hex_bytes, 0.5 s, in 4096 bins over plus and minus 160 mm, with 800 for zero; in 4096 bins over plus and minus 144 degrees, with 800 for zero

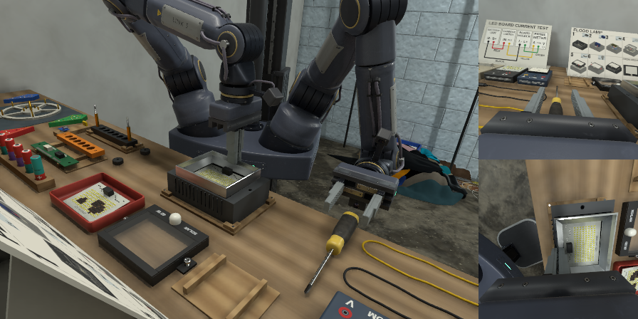R 3 284 603, 0 100 -2, -62 -1 -79, 2. L 196 301 447, -56 6 -83, -83 0 56, 53. Base. Camera 1163, 2 43 90, 100 -5 0

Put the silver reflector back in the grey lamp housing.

81180982F8157EE805FFF80080080080080080085B800800800
